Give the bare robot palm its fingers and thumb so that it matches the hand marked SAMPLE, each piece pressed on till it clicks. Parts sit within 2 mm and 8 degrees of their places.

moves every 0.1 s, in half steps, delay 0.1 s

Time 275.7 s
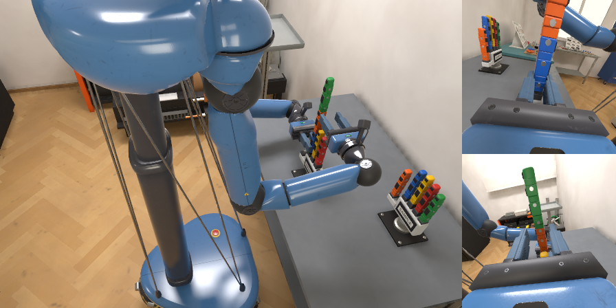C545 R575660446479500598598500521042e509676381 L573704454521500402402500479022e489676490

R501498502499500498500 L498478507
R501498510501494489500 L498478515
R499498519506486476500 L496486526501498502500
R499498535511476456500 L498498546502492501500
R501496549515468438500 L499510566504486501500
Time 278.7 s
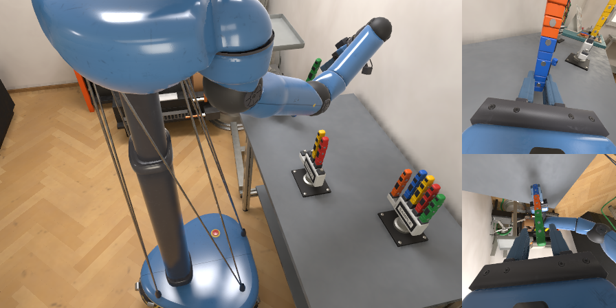C545 R586657512460581544426500433042e554634434 L571723528565521427426500433022e494671514

hold
hold
R493500506
R487500514
R479500522
R474500527
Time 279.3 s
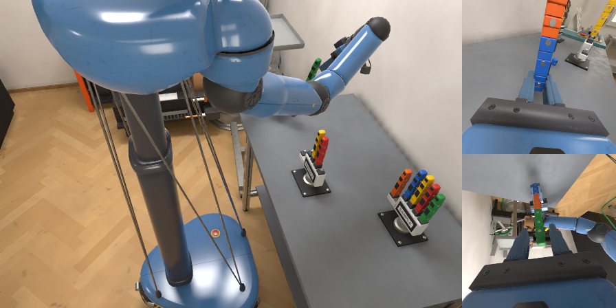C545 R584657514460581544426499433042e553634435 L571723528565521427426500433022e494671514

R474500527
R477500525500500500493
R484500519
R492498510
R497498503
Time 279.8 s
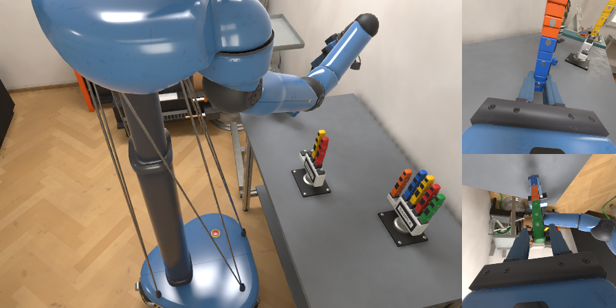C545 R578657521460581543426499433035e550633438 L571723528565521427426500433022e494671514

hold
R498500499500500500465
hold
hold
hold
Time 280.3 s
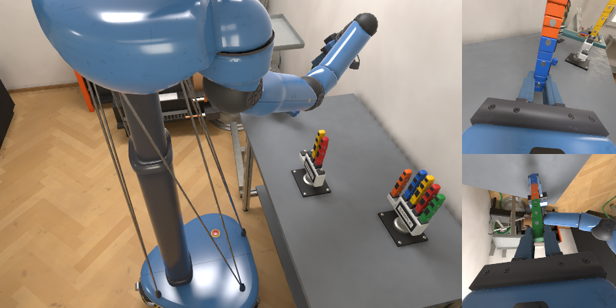C545 R578657521460581544426500433023e550633438 L571723528565521427426500433022e494671514

hold
hold
hold
hold
L500500500500500500520
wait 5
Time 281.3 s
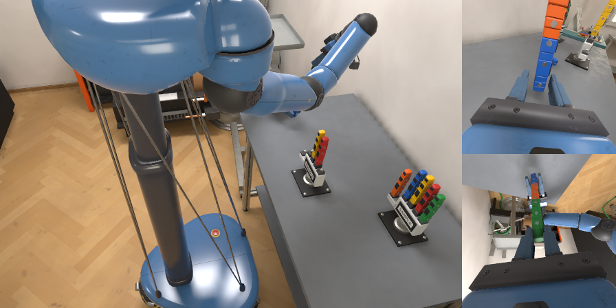C545 R578658521460581543426499433023e550633438 L571724528565521427426500433042e494670514

L496498501
L491496506
L486494516
L479492524
R500498500 L476492527
L476492525
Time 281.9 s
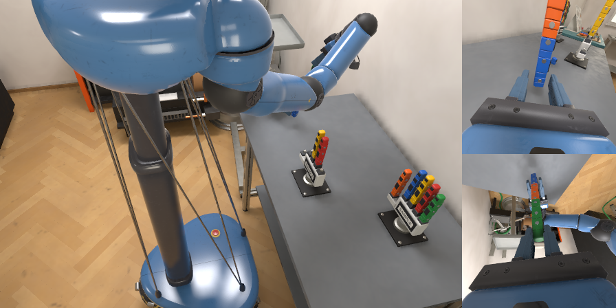C545 R578658521460581543426499433023e550633438 L567722533565521427426500433042e493670516

L484494517
L493496506
hold
L500500500
hold
